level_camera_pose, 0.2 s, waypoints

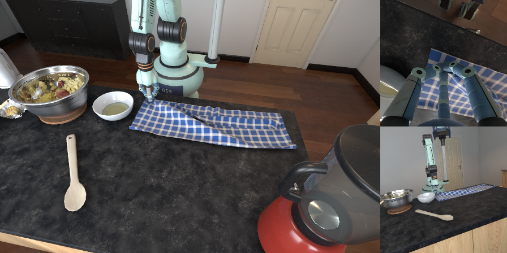R -166 541 702, 0 100 0, 94 0 -35, 0, tips 0 -6 147, 7 1 145, -8 5 147. Camera 570, 2 72 69, 100 -3 0
R458635425500600500594500465000t500500500i500500500m500500500

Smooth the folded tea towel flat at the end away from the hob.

R459636426500600500594500466032t500526482i470487475m532481473
